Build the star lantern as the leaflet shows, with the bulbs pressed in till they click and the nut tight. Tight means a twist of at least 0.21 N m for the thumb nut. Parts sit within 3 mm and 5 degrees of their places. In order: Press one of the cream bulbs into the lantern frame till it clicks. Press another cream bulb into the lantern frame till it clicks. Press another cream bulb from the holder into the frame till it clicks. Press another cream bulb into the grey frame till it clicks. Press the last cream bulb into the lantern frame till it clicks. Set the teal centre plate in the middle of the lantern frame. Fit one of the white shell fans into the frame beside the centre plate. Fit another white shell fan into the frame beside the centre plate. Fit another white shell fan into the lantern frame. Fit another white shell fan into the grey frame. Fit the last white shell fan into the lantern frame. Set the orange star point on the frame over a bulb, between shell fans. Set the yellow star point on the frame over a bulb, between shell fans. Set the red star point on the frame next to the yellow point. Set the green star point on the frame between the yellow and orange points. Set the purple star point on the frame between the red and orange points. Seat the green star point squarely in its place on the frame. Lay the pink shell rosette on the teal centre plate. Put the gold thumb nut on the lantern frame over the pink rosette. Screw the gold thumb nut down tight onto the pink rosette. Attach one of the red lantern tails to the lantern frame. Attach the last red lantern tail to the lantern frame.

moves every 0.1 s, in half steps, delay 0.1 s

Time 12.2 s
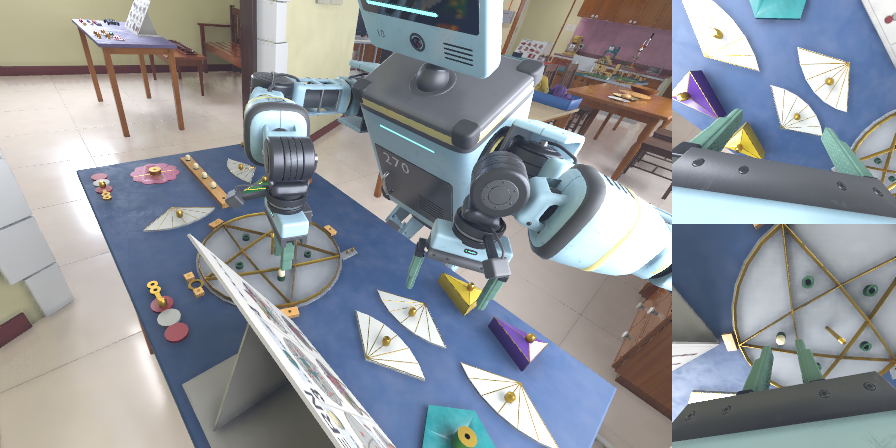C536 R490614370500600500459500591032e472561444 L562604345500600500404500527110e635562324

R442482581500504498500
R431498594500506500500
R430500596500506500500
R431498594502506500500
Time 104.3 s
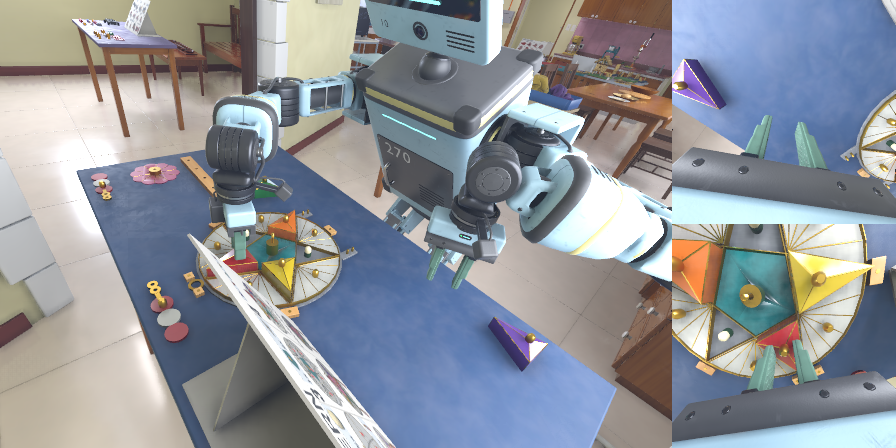C536 R468617373500600500538500408032e476564450 L563604353500600500407500536033e636563332

R500496500
R502480500
R501464506
R500458536
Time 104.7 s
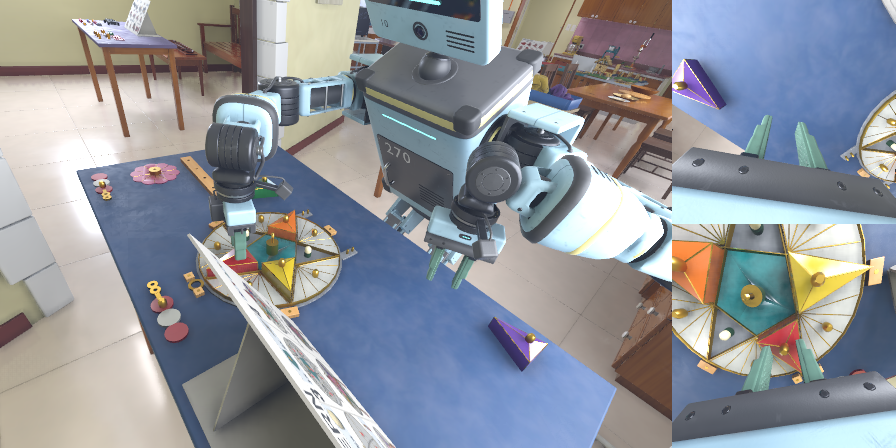C536 R468615374500600500538500408033e476563450 L563604353500600500407500536033e636563332

R499460570
R497474596
R499488610500498498500e432496604
R500498619
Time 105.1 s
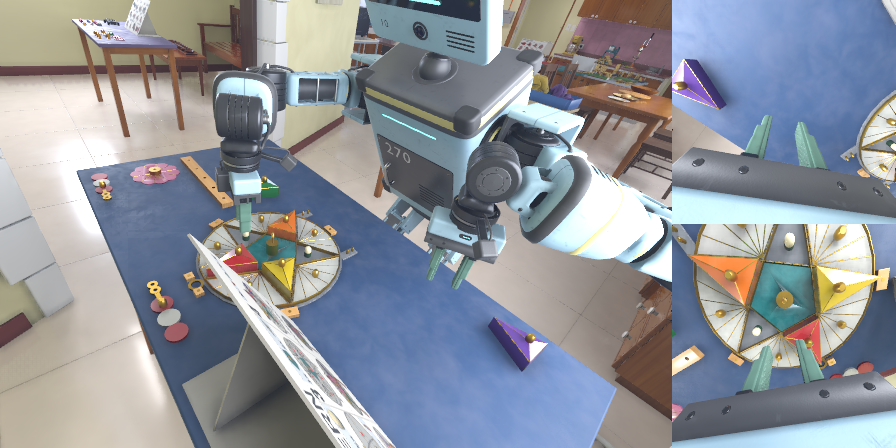C536 R468607387499600500538500408033e464560464 L563604353500600500407500536033e636563332

R500500623
R500502623
R502502621502498498500
R502502621
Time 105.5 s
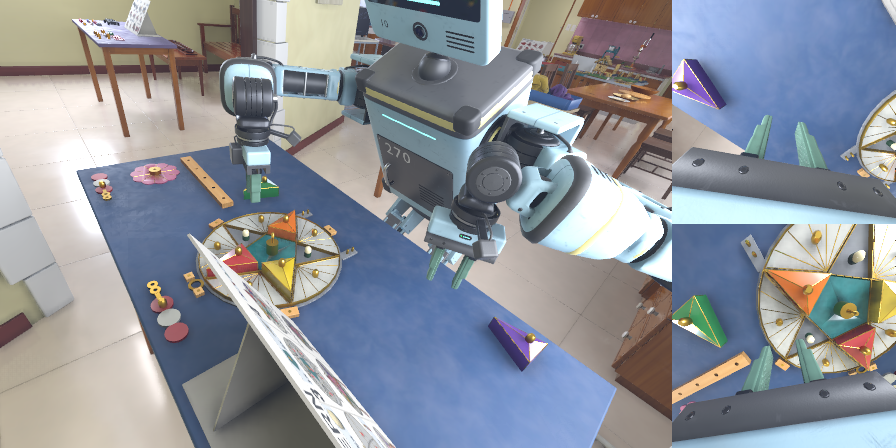C536 R468606413500600499539499408033e453561489 L563604353500600500407500536033e636563332

R500500619
R499502610
R498506598
R501516572e507502571
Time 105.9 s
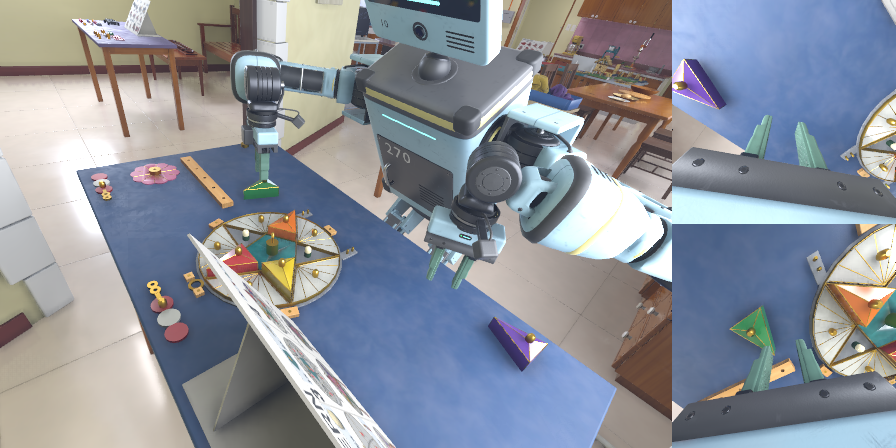C536 R468607439500600499540499408033e450562513 L563604353500600500407500536033e636563332

R502522542
R500518518
R500510504
hold
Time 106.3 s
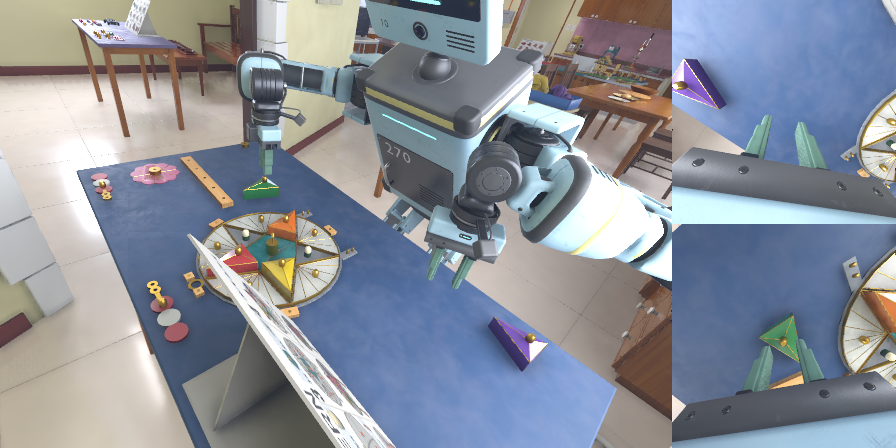C536 R468610450500600500540500408033e451563525 L563604353500600500407500536033e636563332

hold
hold
R498510500500498502500
R496522500
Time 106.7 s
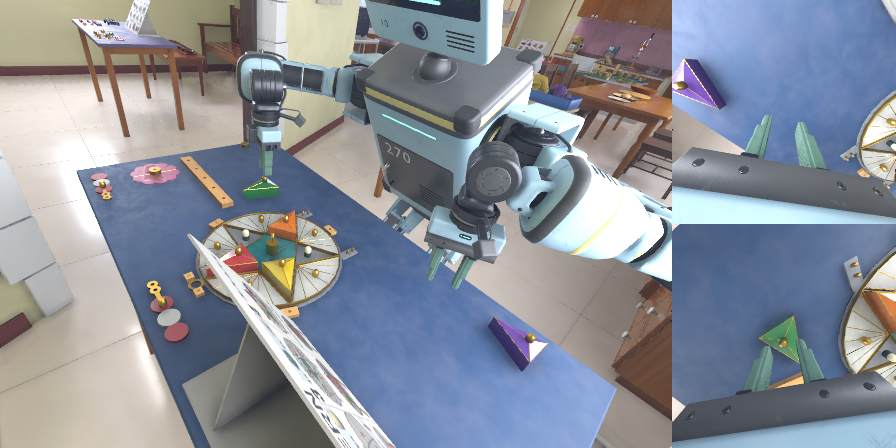C536 R468611450500600500540500408033e451564525 L563604353500600500407500536033e636563332

R498528500
R498528500
R500522500
R500514500
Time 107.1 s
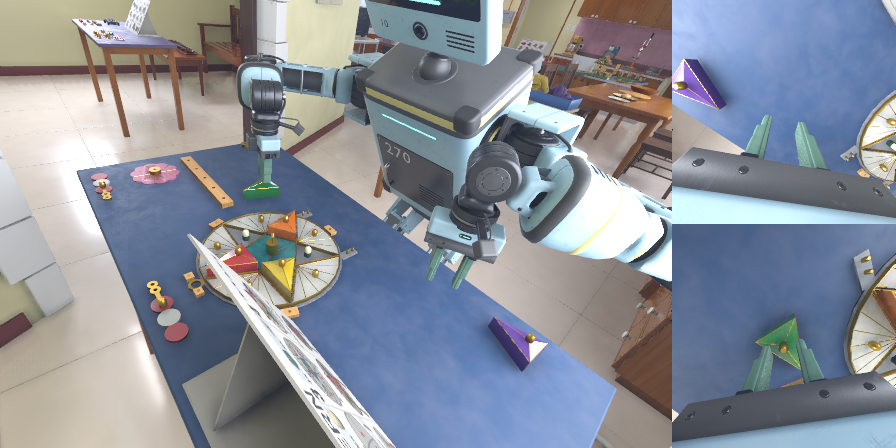C536 R468617450500600500541500409033e452566525 L563604353500600500407500536033e636563332

R500506500
hold
R500500500
hold
R500500500500500500466
hold
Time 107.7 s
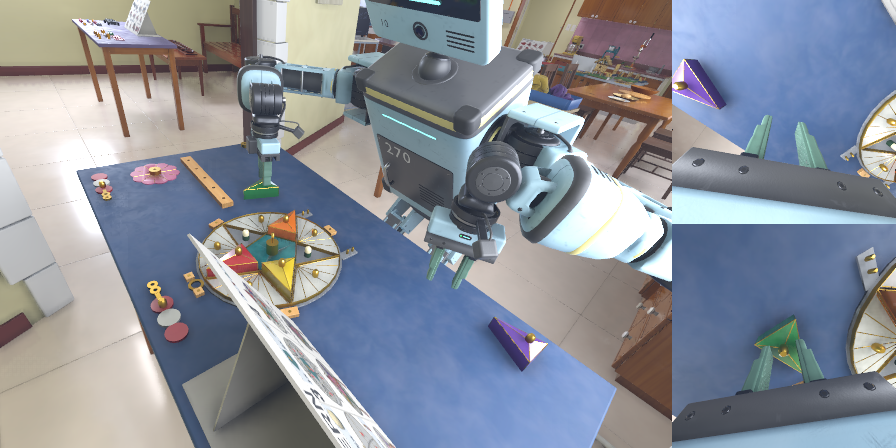C536 R468618450499600500541500409033e452567525 L563604353500600500407500536033e636563332

hold
hold
R500496498 L502498500
R500480498 L511490495
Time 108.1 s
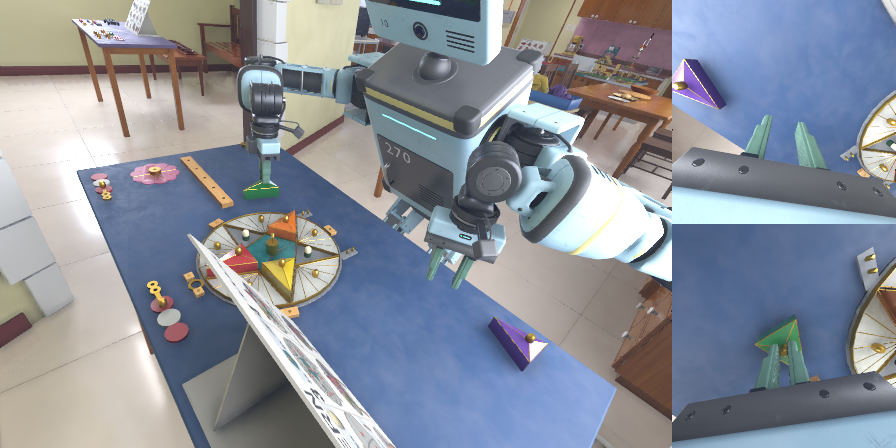C536 R468618450500600500541500409012e452567525 L563604353500600500407500536033e636563332

R503460494500498500500 L525482488
R510440479500484500500 L550486479
R522430462502466500500 L576494467
R534442443502446500500e493468429 L590498459
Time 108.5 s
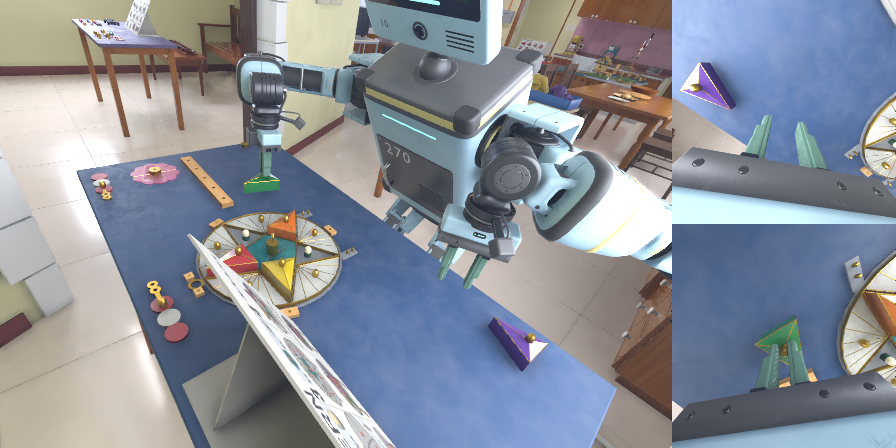C536 R468610447500600500546500411012e451564522 L569601351500600500407500536033e643562335

R541466430500430500500e498476413 L595498457
R541484428500422500500e502490414 L596502459
R539496429498418500500e506498420 L594510463
R539502433500418498500 L579528470
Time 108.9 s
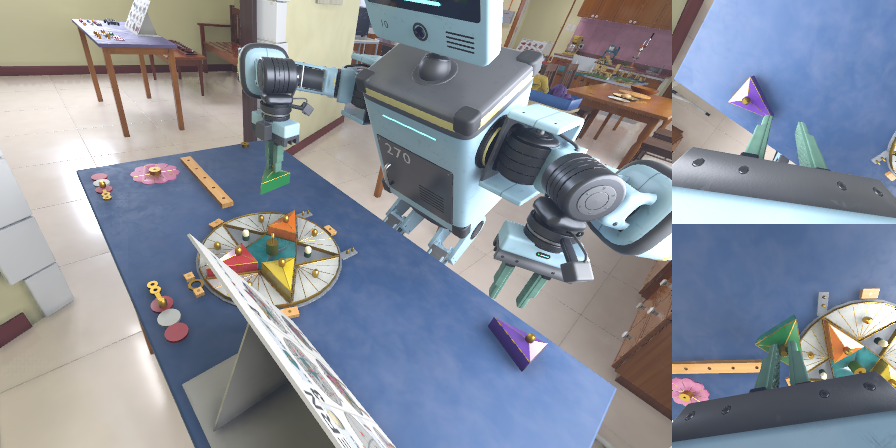C536 R477601433499600501583501444012e450559504 L589601342500600500407500536033e665561347

R538500435500420500500 L559540476
R537500433498418500500 L534540485
R535502433498418500500 L515534495
R534502437500418500500 L504520498
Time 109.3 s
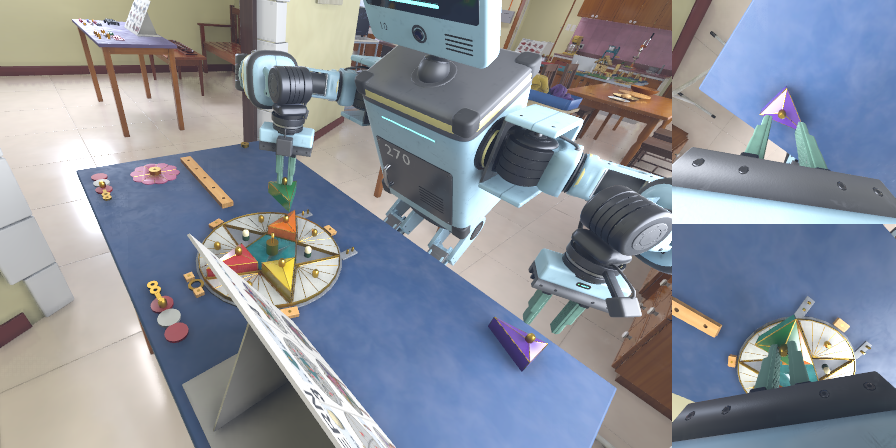C536 R485601418500600500600500504012e453560487 L603608336500600500407500536033e677561358

R536502437500418500500 L500508498
R537502433498418500500e530496437 L500502500
R537504431498420500500
R537514433500426500500
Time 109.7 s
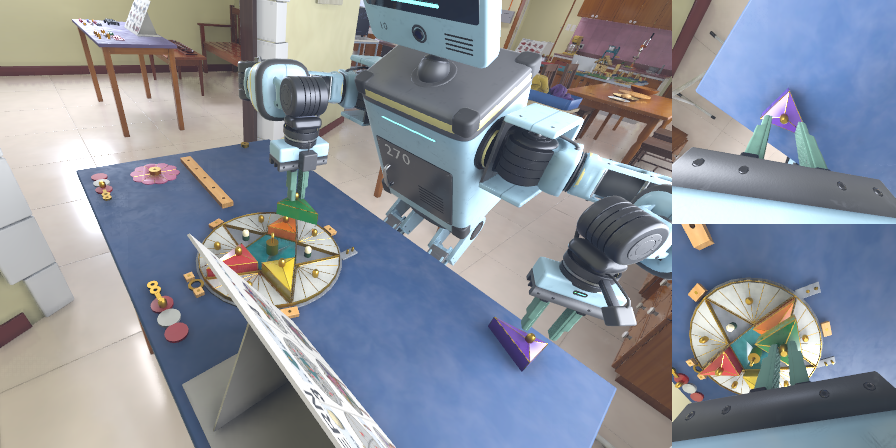C536 R493601404500600500578500562012e460560472 L603611336500600500407500536033e677560359

R534526439500434500500
R525532452500448500500
R515536469498464500500
R508530483498478500500
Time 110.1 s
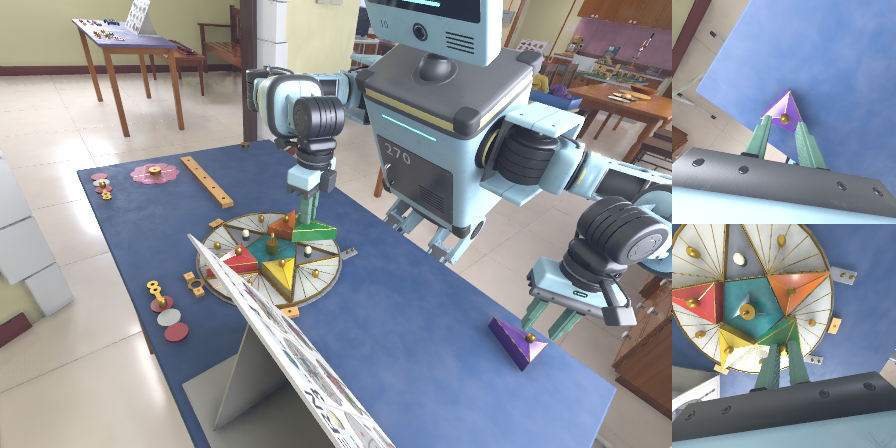C536 R500606391500600501539499592012e467562459 L603611336500600500407500536033e677560359

R503520492500490500500
R502510498500496500500
R502502500
hold
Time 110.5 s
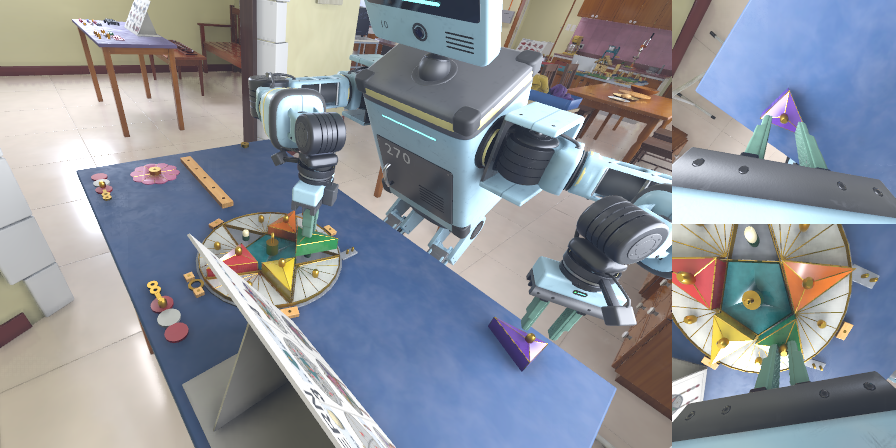C536 R502611388500600500529500596012e469564458 L603611336500600500407500536033e677560359

hold
hold
R502506496 L500510502e500508500
R505514494500498500500 L500520504
R505514494 L500526502
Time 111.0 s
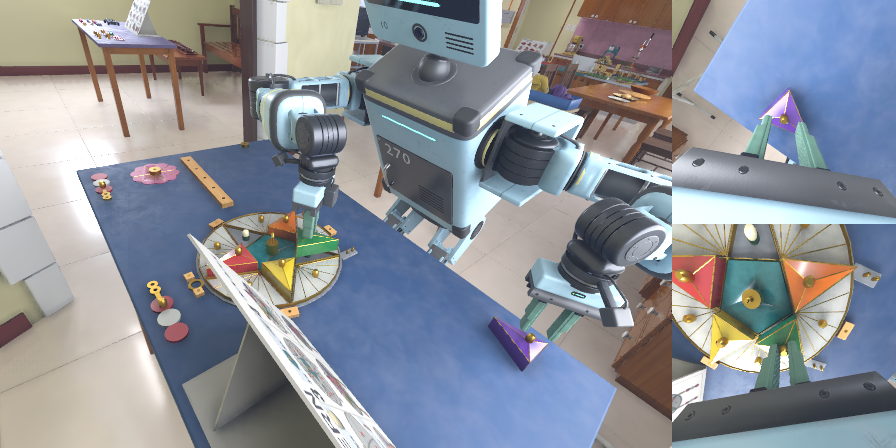C536 R502612388500600500529500596012e469564457 L603613337500600500407500536033e677560359

R502510496500498500500 L502528502
R500510498 L500520500
R500508500 L500512500
R500508502
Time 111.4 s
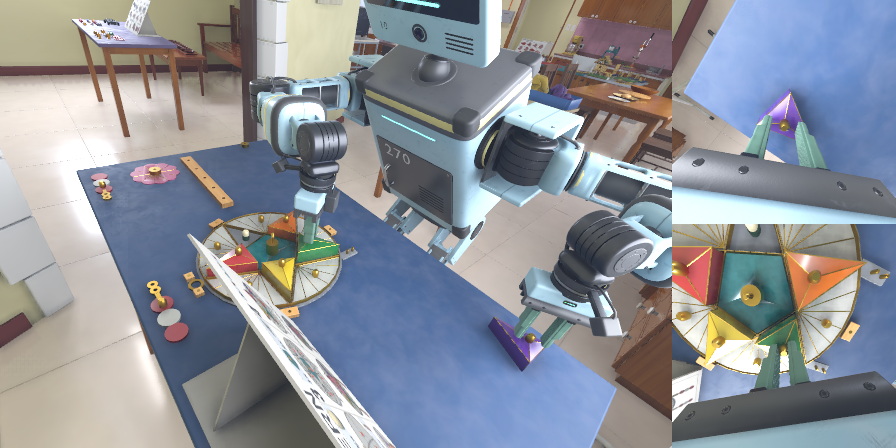C536 R502615387500600500527500596012e470566456 L603618337500600500407500536033e677561359

R500508502
R500510500
R500514500
hold
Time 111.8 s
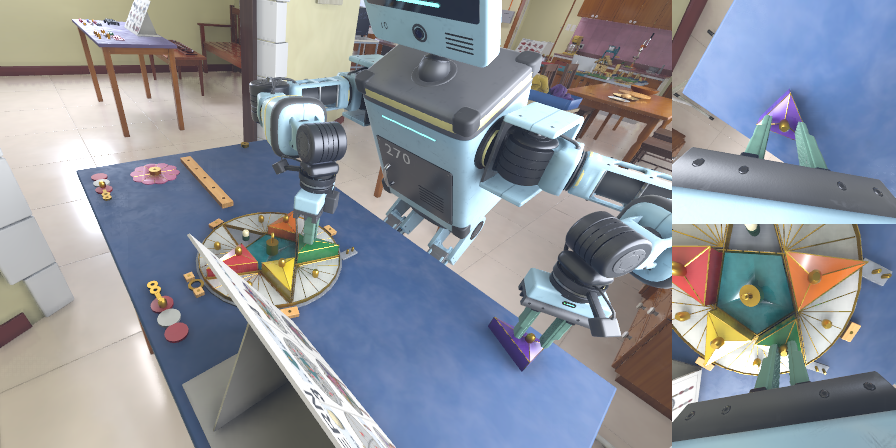C536 R502615387500600499527501596012e469566457 L603618337500600500407500536033e677560359

hold
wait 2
R500500498500500500500
hold
hold
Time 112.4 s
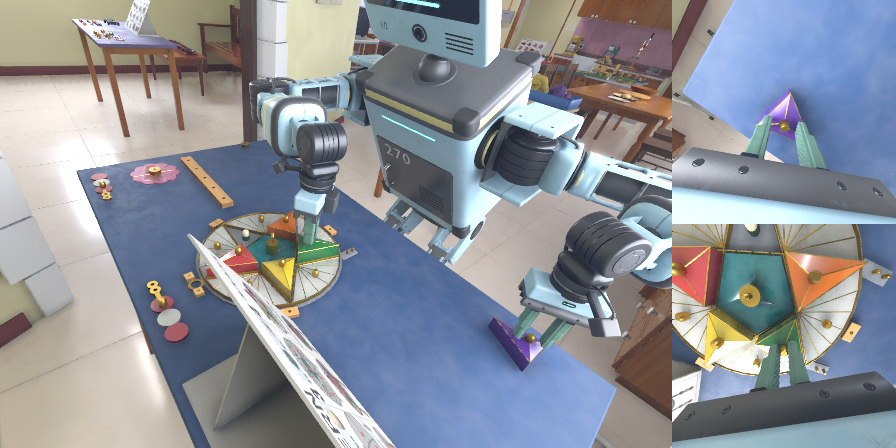C536 R502615387500600499527501596012e469566457 L603618337500600500407500536033e677560359

hold
hold
R500502500500500500521 L500500500502500500466
hold
L500500500500500500500
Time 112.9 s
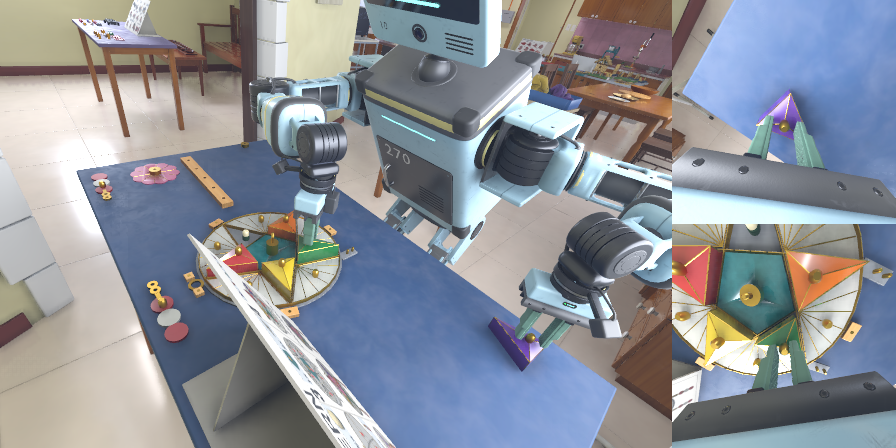C536 R502615387500600499527501596024e470566457 L604618337500600501407500536022e677560359

hold
hold
hold
R500496500 L500496500
R500484500 L500478502
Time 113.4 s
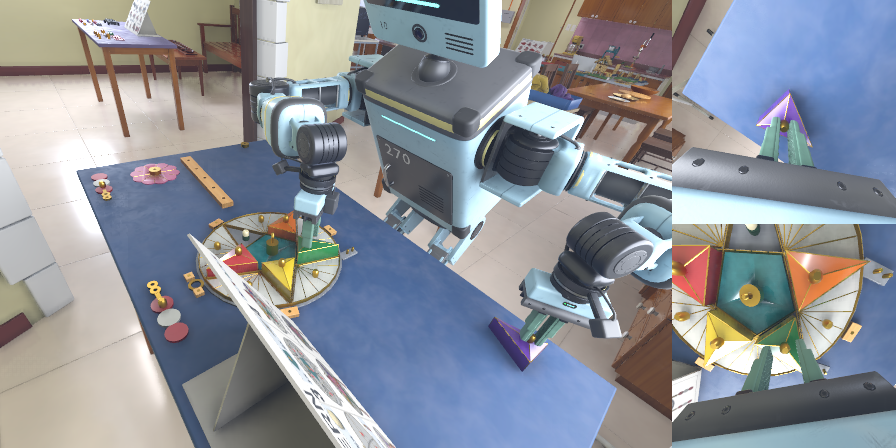C536 R502615387500600499527501596033e470567457 L603618337500600500407500536012e677560359

R491476507 L496454504
R463474525 L481432508500498500500
R433480544 L460422516
R412492556 L429436531500496500500
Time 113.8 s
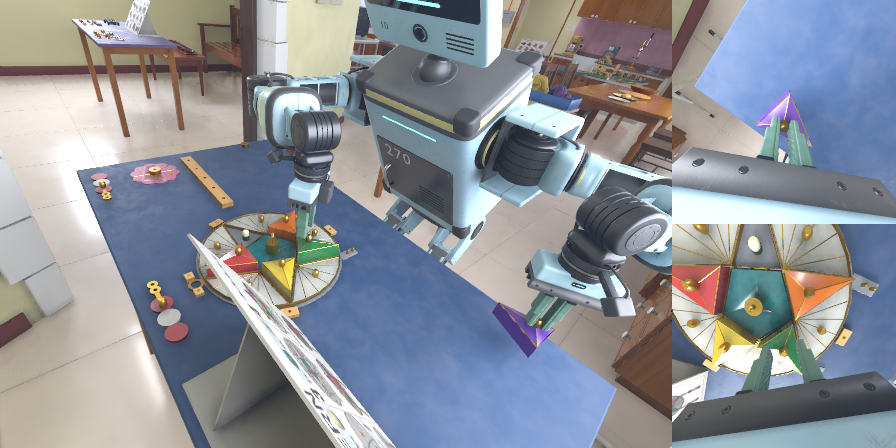C536 R497610391500600499527501596033e467564459 L601606338500600500406500535012e676560358

R406500561 L404462541500494500500
R401500563 L391482546500494500500
R402498561502500500500 L387494547502492500500
R404500561 L387498547502492500500e370502437
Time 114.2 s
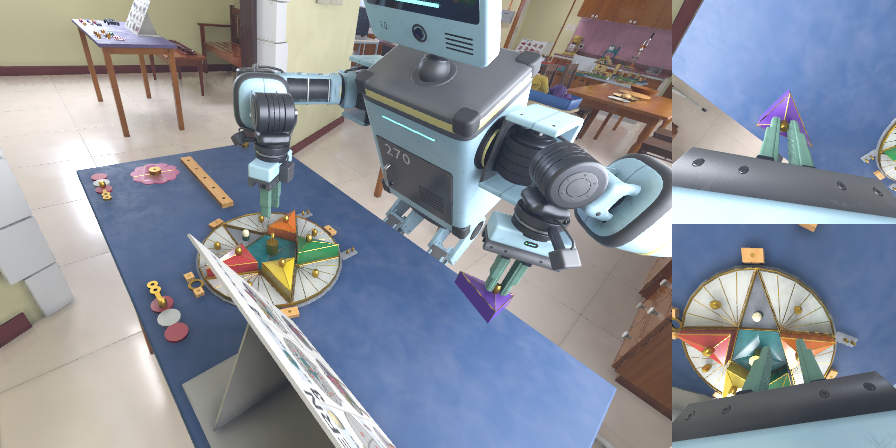C536 R476610404500600499527501596033e457565476 L579598347500600500405500531012e658562342

R406502559 L389498547500492500500e370496451
R402502559 L387496547500492502500
R402502559 L387498547500490502500
R404500559 L389502545500490500500
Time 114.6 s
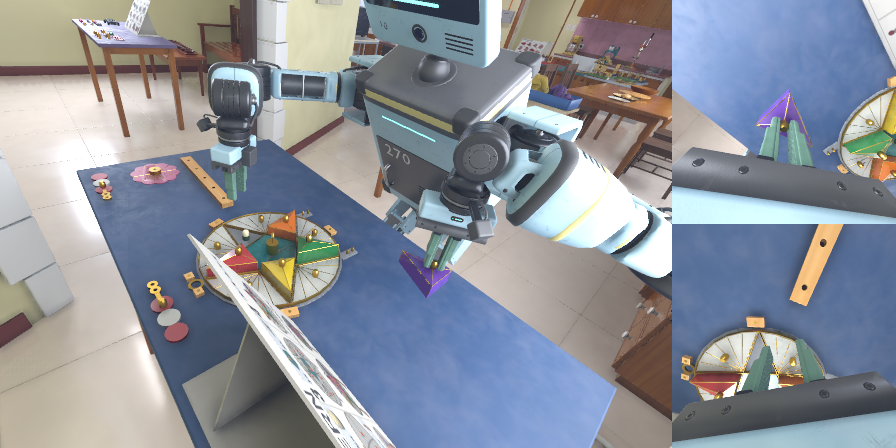C536 R454610417500600500527500596033e452565492 L554598358500600500403500525012e628562330

R406500559 L393504546500490500500
R406500561 L393502548500490502500e382488513
R404502561 L393500550500490502500e389468521
R406502561 L393498548500492502500e395470530
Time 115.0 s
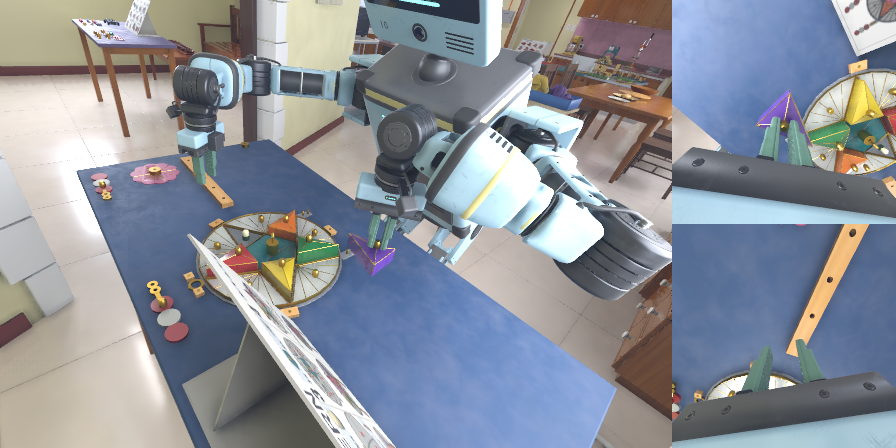C536 R433610431500600500527500596033e450565504 L530598368500600500401500517012e599561331

R406502561 L391498548500492502500e392484540
R402500561 L391496548500490502500e395486548
R402506561 L393496548500490500500
R402500561 L393494546500492502500
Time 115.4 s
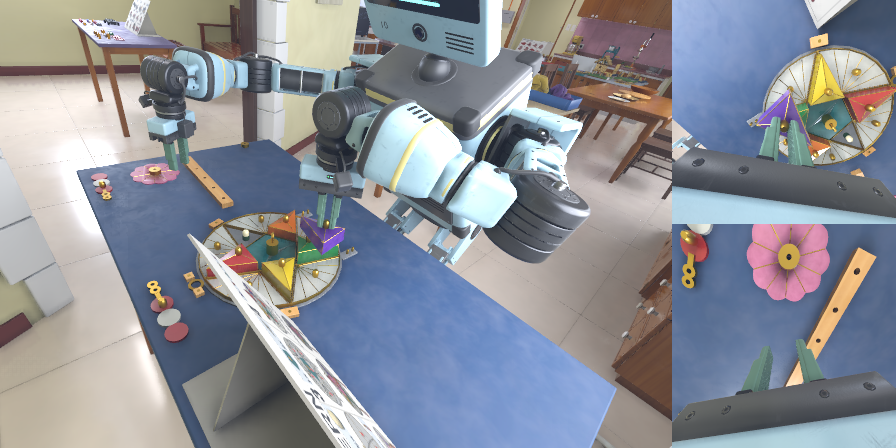C536 R411611445500600500527500596033e450564511 L506597379501600500400501510012e574557339

R410510559 L393502546500492502500
R423524551 L389504545500492502500
R442536537 L393510544500494502500
R468538519 L410528537500496502500
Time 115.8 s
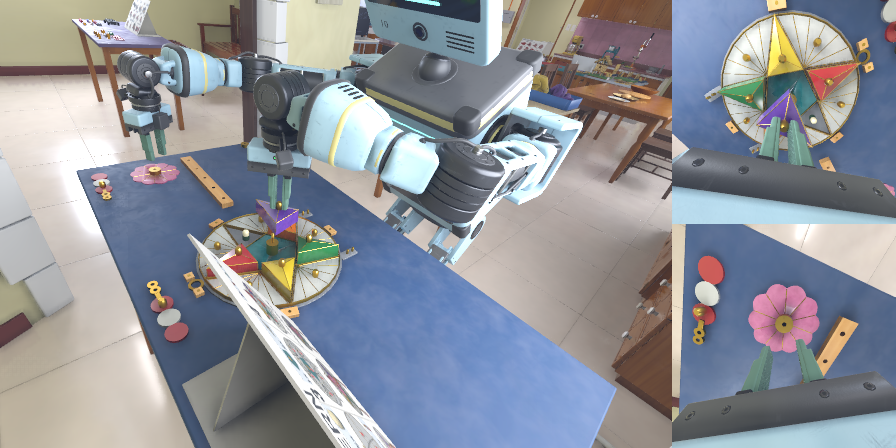C536 R393614457500600500528500596033e450564509 L482598390501600500400501503012e553555356

R489532505 L429544527500496502500
R498518500 L452548515
R500506500 L471544505500498502500
R502502500 L486532501
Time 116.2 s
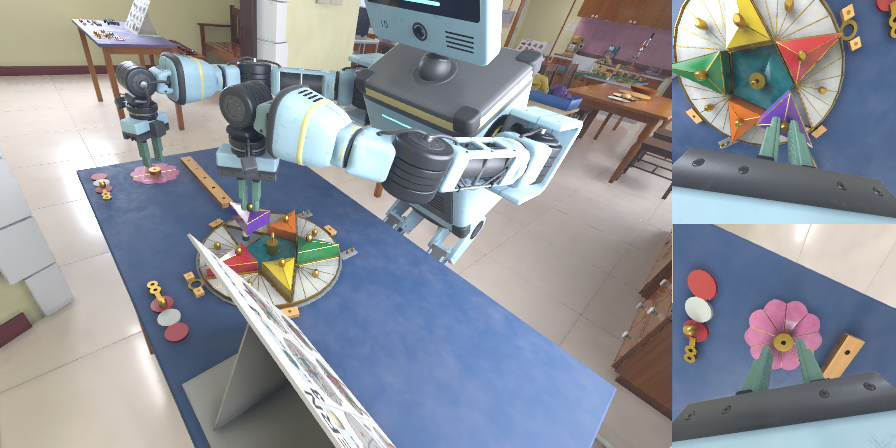C536 R390620459500600500527500596033e450567507 L468607396501600500400501501012e541558371

L496518500
hold
L500502498
hold
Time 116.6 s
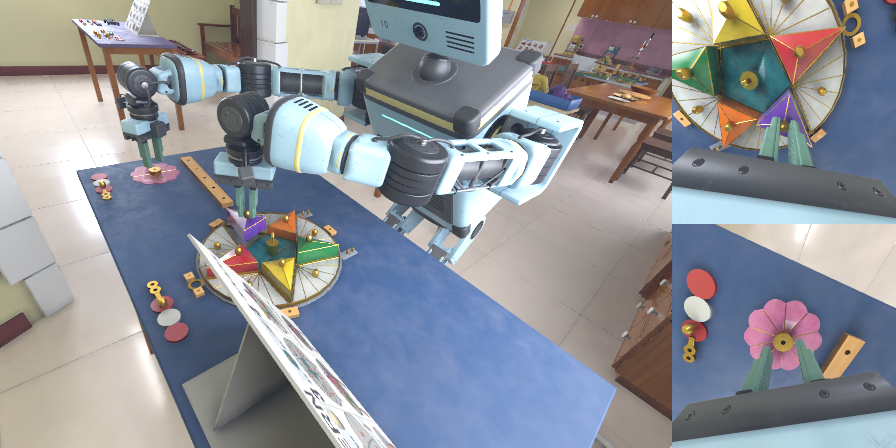C536 R390620459500600500527500596033e450567507 L467610396500600500400500500012e540561372

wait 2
R498508500500502498517 L496510500500498500500
R498518498 L492518501
R498524498 L492518503
R498524500 L496514502
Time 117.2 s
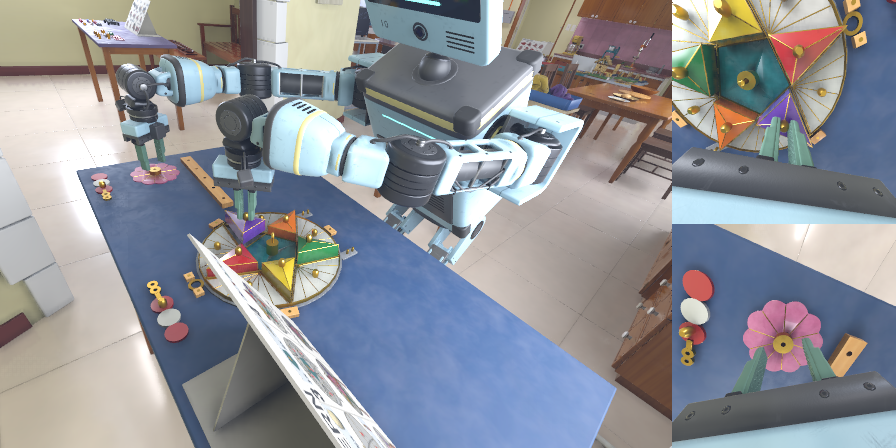C536 R390622458501600500528500596050e450568506 L466612396500600500400500499012e540562373

R500520498 L498510500
R502512498 L500508500
R502506500 L500508500
L500508500
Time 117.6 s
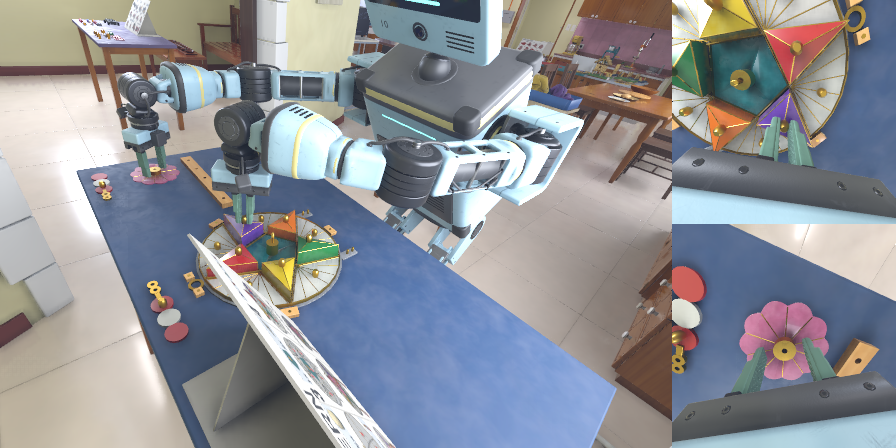C536 R390626458501600500528500596050e451570505 L466615396500600500400500499012e539563374

L500512500
L500514498
L500514498500498500500
hold
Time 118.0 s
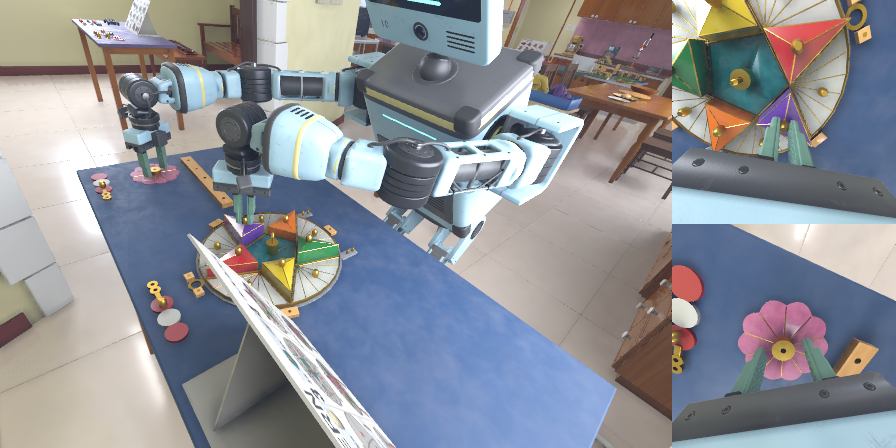C536 R390626458501600500528500596050e451570506 L466615397499600500400499500012e540563374

hold
hold
hold
L498514498500500498500
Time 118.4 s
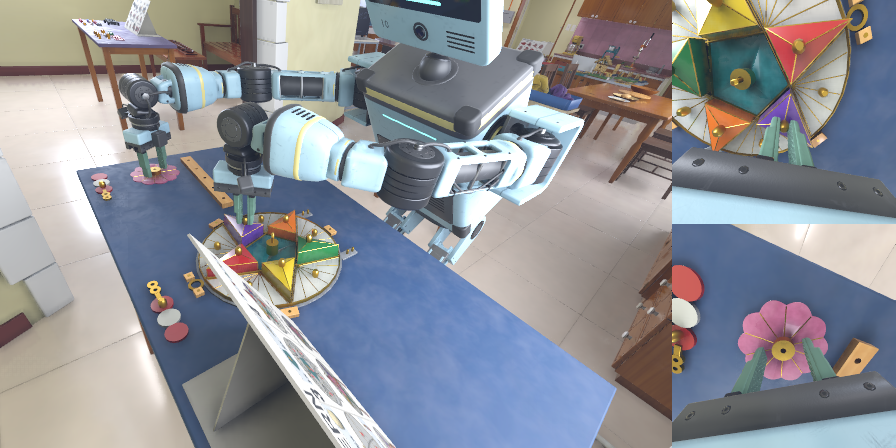C536 R390626458501600500528500596050e451570506 L466615397499600500400499499012e540563373

R496502500
hold
hold
hold
L498494496
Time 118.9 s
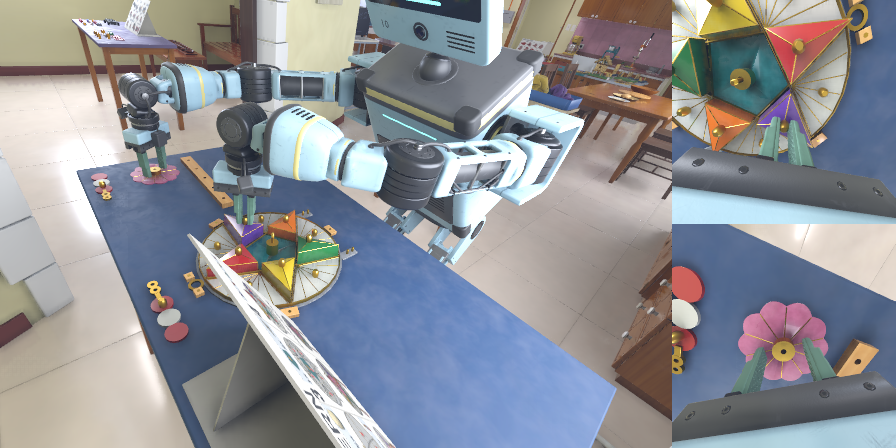C536 R390626459501600500528500596050e451570505 L466615397499600500400499499012e540563374

L500476496
L504466496
L508468497
L504486496
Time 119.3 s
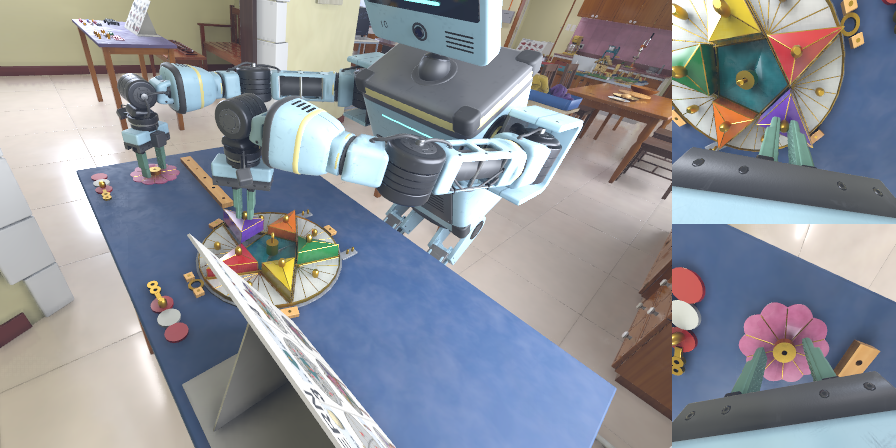C536 R390627458501600500528500596050e451570505 L466610396500600500400500499012e540561373

L500504500
hold
R500500500
L500500500
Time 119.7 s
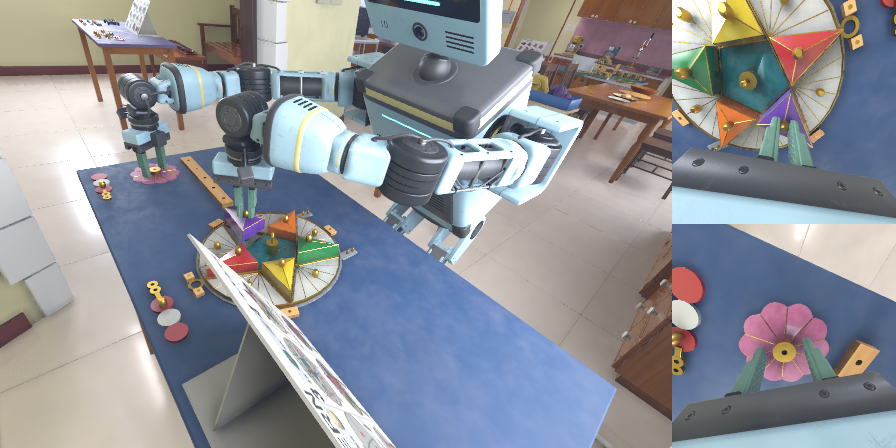C536 R390627458501600500528500596050e451570505 L467610396500600500400500499012e540560373

hold
hold
L498512502502500498500
L498520504
L498520504502500498500
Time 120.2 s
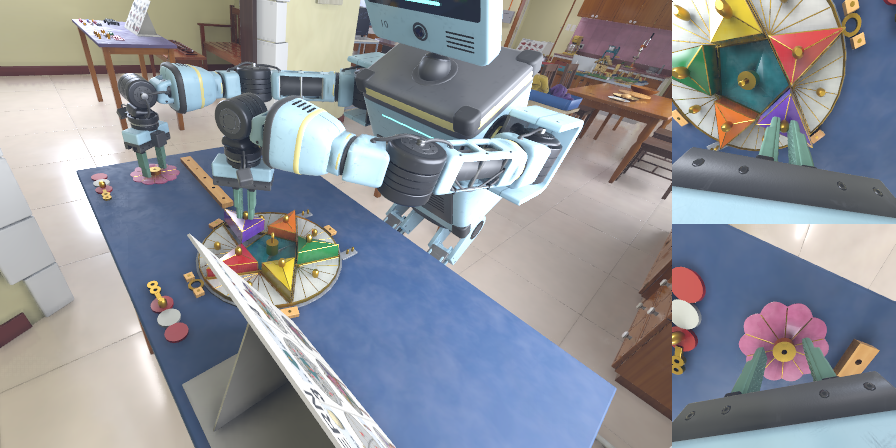C536 R390626458501600500528500596050e451570505 L466612396501600501400501499012e540561373

L498514502502500498500
L498512502502500498500
L500510502
L502508500
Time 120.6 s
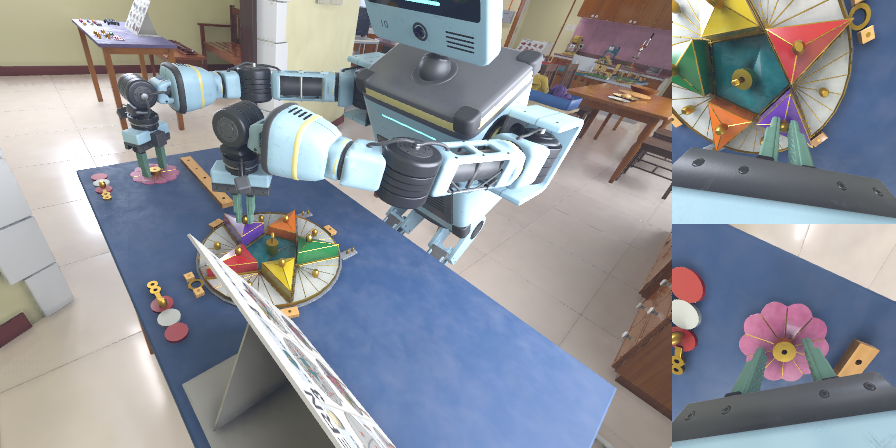C536 R390626458501600500528500596050e451570505 L466615397502600503400502499012e539563374

L502508498
L500508500
L498508500
L498506500
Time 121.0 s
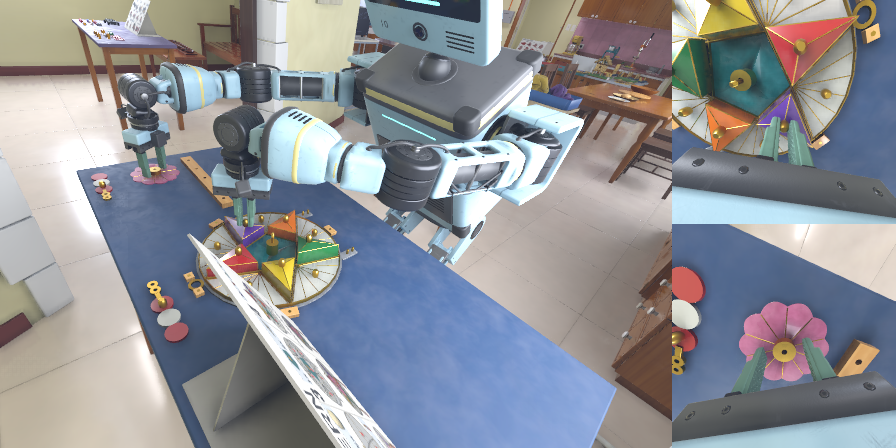C536 R390626458501600500528500596050e451570505 L466617397502600502400502499012e540564374

hold
hold
L500502500500500500521
hold
hold
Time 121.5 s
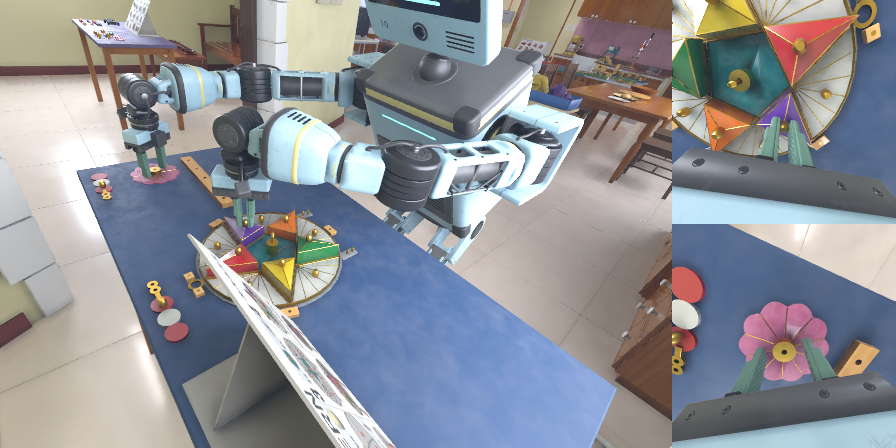C536 R390626458501600500528500596050e451570505 L466617397502600503400502499019e539564374

hold
hold
hold
L500492500
L500476500
